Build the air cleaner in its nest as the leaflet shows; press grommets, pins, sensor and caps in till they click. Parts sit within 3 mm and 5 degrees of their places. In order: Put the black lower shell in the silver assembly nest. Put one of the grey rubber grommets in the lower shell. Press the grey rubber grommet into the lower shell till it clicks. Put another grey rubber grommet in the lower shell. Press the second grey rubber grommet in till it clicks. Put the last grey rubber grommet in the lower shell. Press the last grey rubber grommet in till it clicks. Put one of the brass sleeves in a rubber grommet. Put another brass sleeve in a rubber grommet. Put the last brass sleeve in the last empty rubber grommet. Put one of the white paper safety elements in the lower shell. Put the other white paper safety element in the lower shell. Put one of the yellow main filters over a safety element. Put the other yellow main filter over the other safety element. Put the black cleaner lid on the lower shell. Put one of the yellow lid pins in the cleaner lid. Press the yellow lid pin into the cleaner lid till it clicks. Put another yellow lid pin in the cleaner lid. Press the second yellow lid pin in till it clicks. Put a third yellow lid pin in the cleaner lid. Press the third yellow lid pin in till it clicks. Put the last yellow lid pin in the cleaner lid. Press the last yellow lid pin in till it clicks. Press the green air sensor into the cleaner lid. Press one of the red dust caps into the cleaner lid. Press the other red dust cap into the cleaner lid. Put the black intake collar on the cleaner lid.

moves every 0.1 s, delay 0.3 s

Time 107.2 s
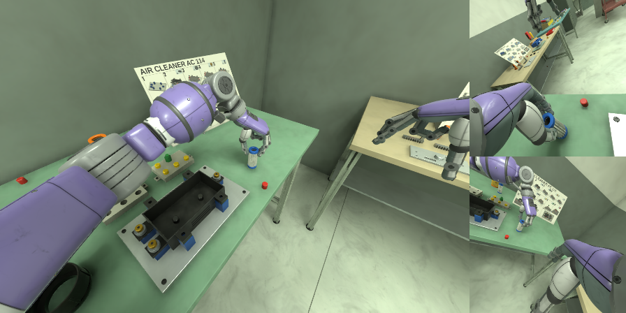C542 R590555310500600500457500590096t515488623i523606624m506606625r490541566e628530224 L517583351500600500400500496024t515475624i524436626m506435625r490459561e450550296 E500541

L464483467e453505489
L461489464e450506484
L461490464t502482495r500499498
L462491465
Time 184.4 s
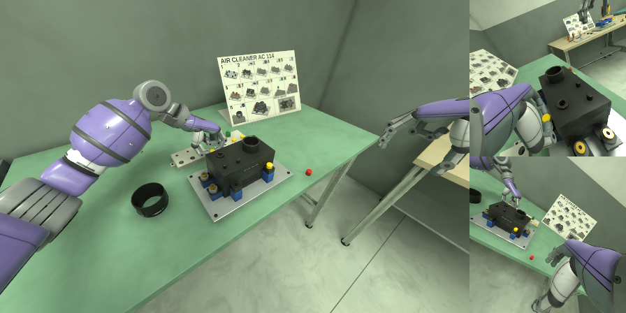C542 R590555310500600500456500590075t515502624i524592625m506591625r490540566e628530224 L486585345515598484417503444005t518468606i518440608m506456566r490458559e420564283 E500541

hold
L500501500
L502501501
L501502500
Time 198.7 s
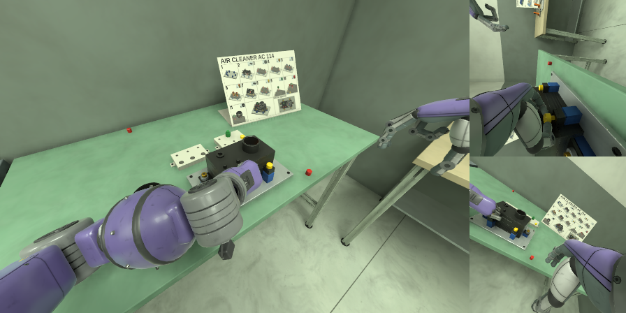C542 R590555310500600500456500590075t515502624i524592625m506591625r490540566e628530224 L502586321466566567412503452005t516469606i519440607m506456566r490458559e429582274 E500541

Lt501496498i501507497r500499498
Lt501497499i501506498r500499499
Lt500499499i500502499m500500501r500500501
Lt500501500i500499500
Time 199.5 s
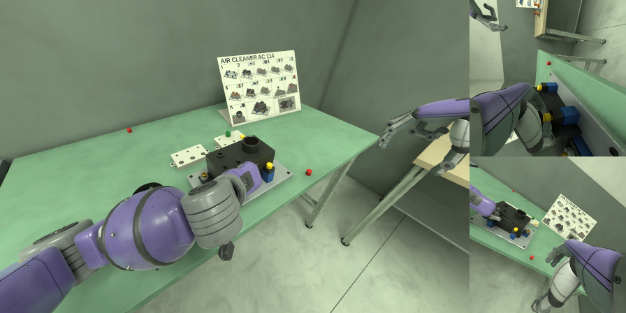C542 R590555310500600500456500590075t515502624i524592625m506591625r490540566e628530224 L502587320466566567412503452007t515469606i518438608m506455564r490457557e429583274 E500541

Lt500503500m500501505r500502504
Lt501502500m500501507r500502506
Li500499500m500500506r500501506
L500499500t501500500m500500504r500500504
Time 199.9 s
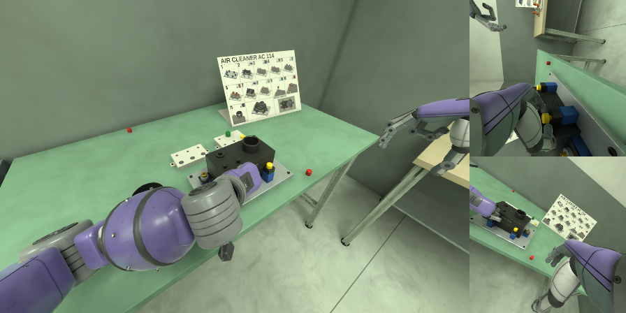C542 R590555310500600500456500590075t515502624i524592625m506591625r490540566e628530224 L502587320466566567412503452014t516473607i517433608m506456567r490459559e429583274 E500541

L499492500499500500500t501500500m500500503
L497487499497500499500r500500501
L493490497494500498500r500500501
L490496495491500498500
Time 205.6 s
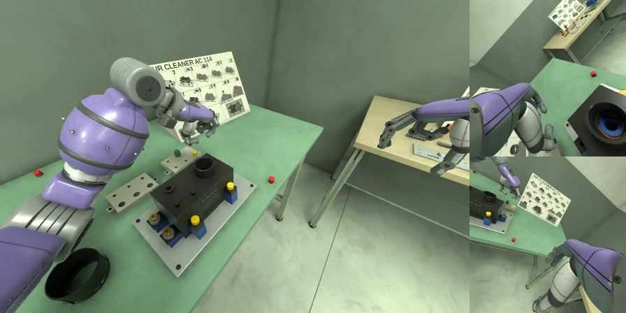C542 R590555310500600500456500590075t515502624i524592625m506591625r490540566e628530224 L479572346494599516426506433014t517474606i517432608m507456574r490460566e424571281 E500541

hold
hold
Le490492500
Le479481500
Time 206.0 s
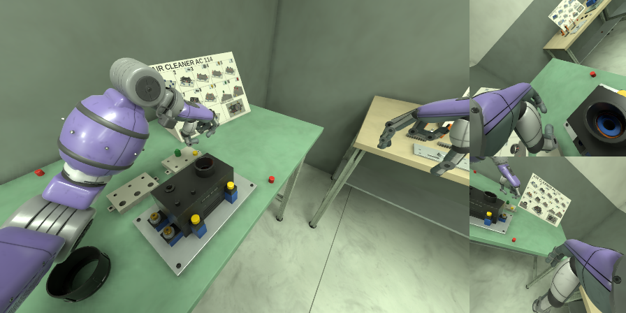C542 R590555310500600500456500590075t515502624i524592625m506591625r490540566e628530224 L479572346494599516426506433014t517474606i517432608m507456574r490460566e424571281 E500541

Le475475500
Le476473499
Le478472499
Le481472499
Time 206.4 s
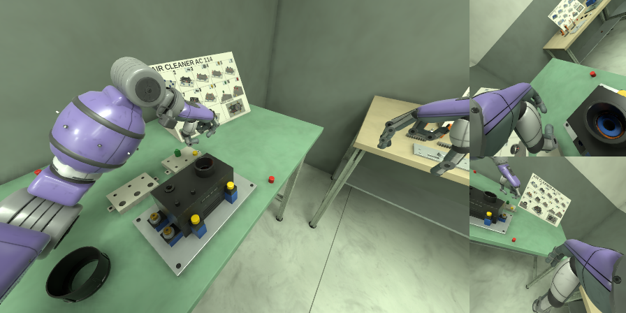C542 R590555310500600500456500590075t515502624i524592625m506591625r490540566e628530224 L479572346493599516426506433014t517474606i517432608m507456574r490460566e417564281 E500541

Le483471498
Le485469498
Le489475498
hold
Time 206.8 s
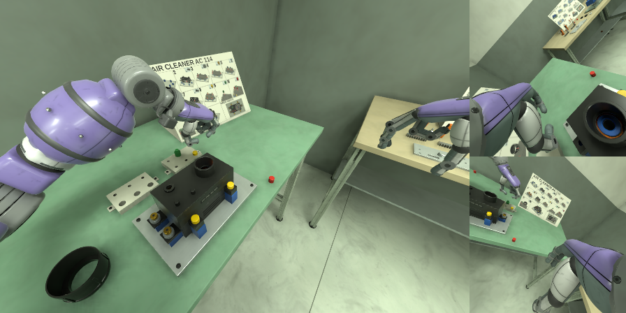C542 R590555310500600500456500590075t515502624i524592625m506591625r490540566e628530224 L479572346493599516426506433014t517474606i517432608m507456574r490460566e409552280 E500541

hold
hold
L500490501499497499500t500501500i500499500
L499480501498494497500
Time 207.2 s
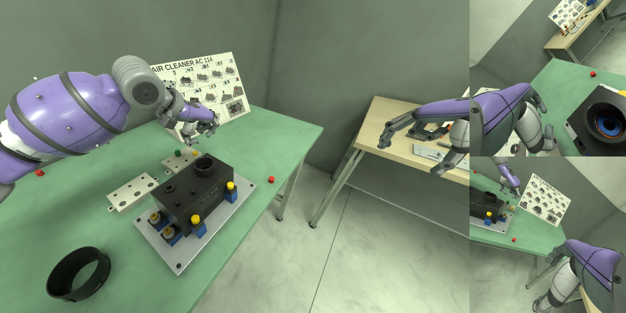C542 R590555310500600500456500590075t515502624i524592625m506591625r490540566e628530224 L479572346494599516426506433014t517474606i517432608m507456574r490460566e406546280 E500541

L497476503498490496500
L495478507497487495500
L492486512496486494500e501492502
L489496516496485493500
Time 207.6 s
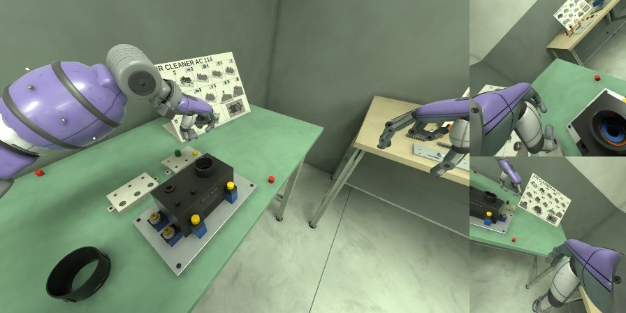C542 R590555310500600500456500590075t515502624i524592625m506591625r490540566e628530224 L478565347496599513432507427015t517474606i517431608m507456574r490460566e406543281 E500541

L486510520497485494500
L484521523497485494500
L484530523497485494500
L485535522497485494500
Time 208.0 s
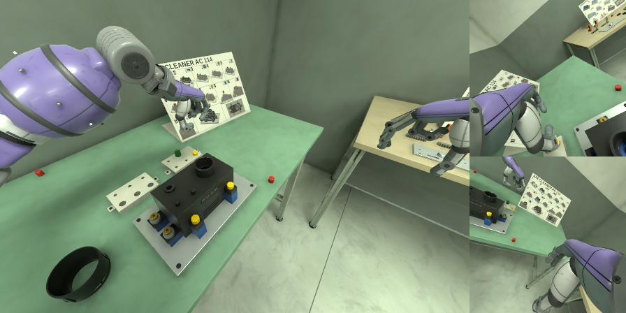C542 R590555310500600500456500590075t515502624i524592625m506591625r490540566e628530224 L474564353503600507451508413015t517474606i517431608m507456574r490460566e407542282 E500541

L488539518497485494500
L490539514497485494500
L493540509497486494500e501516496
L496539505497487494500
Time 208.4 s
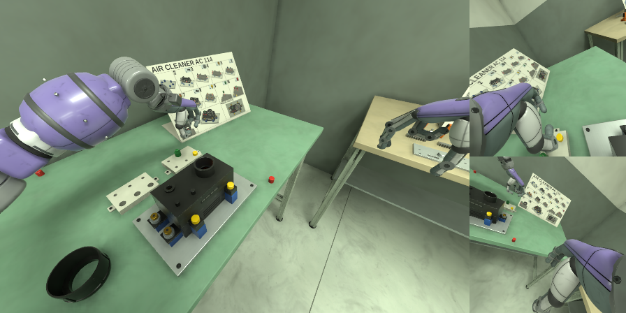C542 R590555310500600500456500590075t515502624i524592625m506591625r490540566e628530224 L468578362511599503472506404016t517474606i517431608m507456574r490460566e408549281 E500541

L498532502498490496500
L499522500499494498500
L500511500
hold
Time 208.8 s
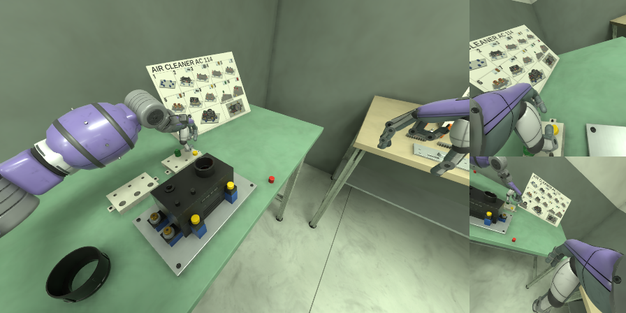C542 R590555310500600500456500590075t515502624i524592625m506591625r490540566e628530224 L466594365519598501491503400016t517474606i517431608m507456574r490460566e409556280 E500541

L500500500500500500500
hold
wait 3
L500506498
L500511497
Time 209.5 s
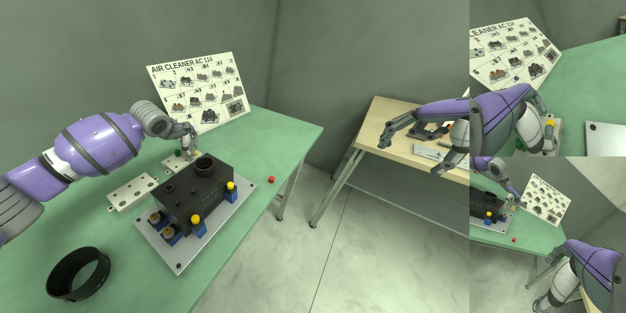C542 R590555310500600500456500590075t515502624i524592625m506591625r490540566e628530224 L466597365520598501493503400016t517474606i517431608m507456574r490460566e410557279 E500541

L500512498
L500511499
hold
L500502500
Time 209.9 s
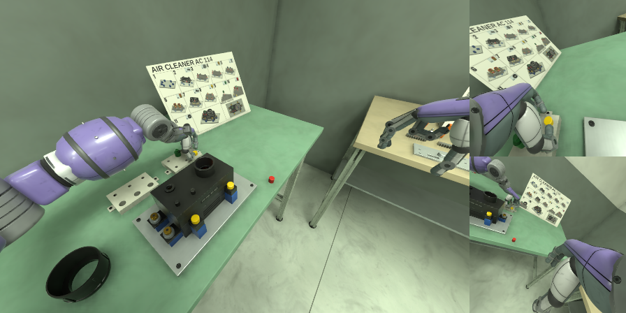C542 R590555310500600500456500590075t515502624i524592625m506591625r490540566e628530224 L466600364520598501493503400016t517474606i517431608m507456574r490460566e409559278 E500541

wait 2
Lt500495500i500505500
L500502500
Li500505500
Li501505500
Li501505500
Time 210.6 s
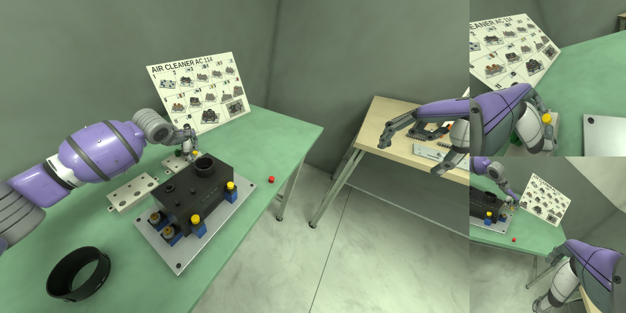C542 R590555310500600500456500590075t515502624i524592625m506591625r490540566e628530224 L466602364520598501493503400012t517472606i517434608m507456574r490460566e410560278 E500541

Lt500499501i501505500
Lt500502500i500501499
Lt500499499i500502498m500500499r500500499
Lt500496498i500504497m500500497r500500497
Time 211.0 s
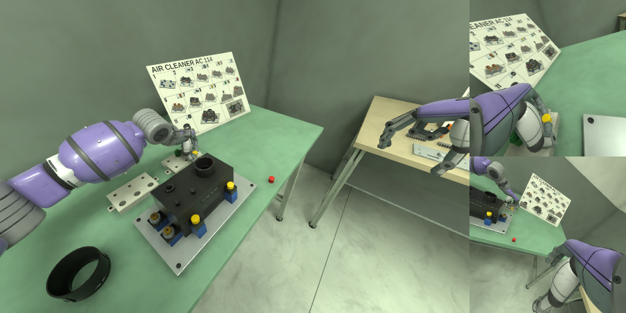C542 R590555310500600500456500590075t515502624i524592625m506591625r490540566e628530224 L466602364520598502493503400007t517469606i518439608m507456574r490460566e410560278 E500541

Li501505498
L500496500t500495499i501506498m500500497r500500497
L500486500m500500497r500500497
L500476501500501500500t500497499m500500497
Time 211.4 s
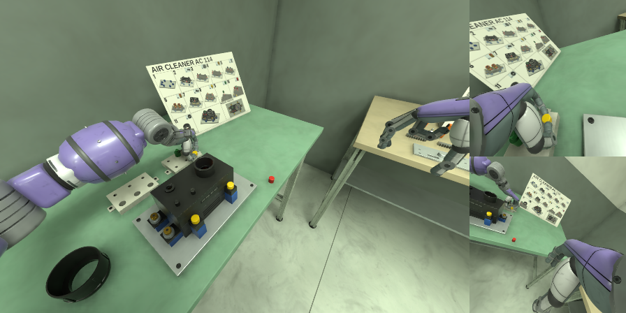C542 R590555310500600500456500590075t515502624i524592625m506591625r490540566e628530224 L466602364520598501493503400005t518468605i518439607m507456572r490459564e410560278 E500541

L500471500500503500500t500499499i501504498m500500497r500500497
L501467497500508500500t500500499m500500497e495483503
L503462492500513500500r500499498e493481501
L505466484500516500500e491485498
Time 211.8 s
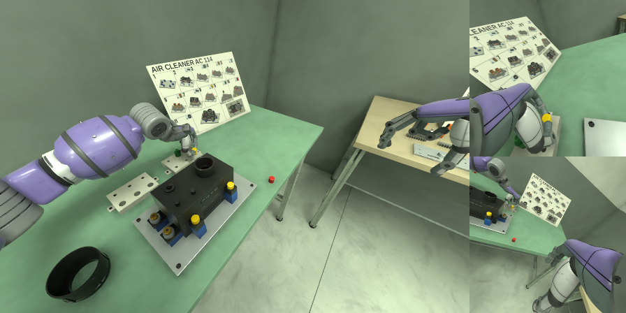C542 R590555310500600500456500590075t515502624i524592625m506591625r490540566e628530224 L466595364520598501492503400005t518468606i518439608m507456569r490459561e409556279 E500541

L509474474500518500500i500503499r500499500e489490494
L512485466500518500500t500498500i500504499
L513493461499517499500t500497499i500504498
L513502460499517499500i501505498m500499498r500499499
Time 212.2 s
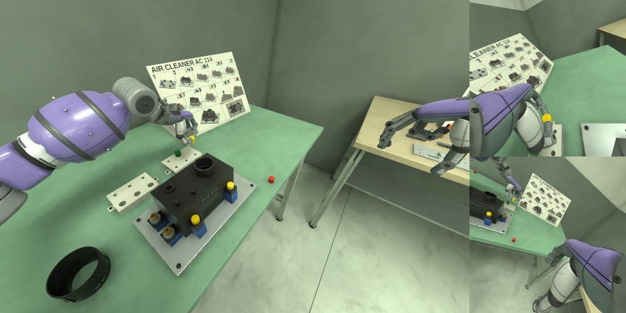C542 R590555310500600500456500590075t515502624i524592625m506591625r490540566e628530224 L468580358519598498472503404005t518469606i518440608m507456566r490459558e405550278 E500541

L512507463499517500500t500496498i501506497r500499498
L509512473499514500500m500499498
L505517485499511500500m500500498r500499498
L502514495499507500500t500497498
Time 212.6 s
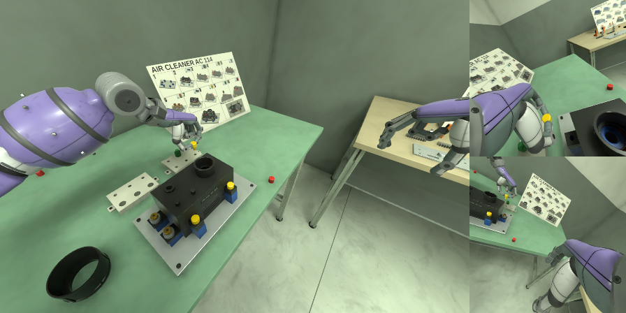C542 R590555310500600500456500590075t515502624i524592625m506591625r490540566e628530224 L473578342519598493449504414005t518468606i518440608m507455565r490458558e400551273 E500541

L501507499t500499499i501504498
Lt500500499i501503498m500500502r500501501
Lr500501502
Lm500501503r500501503
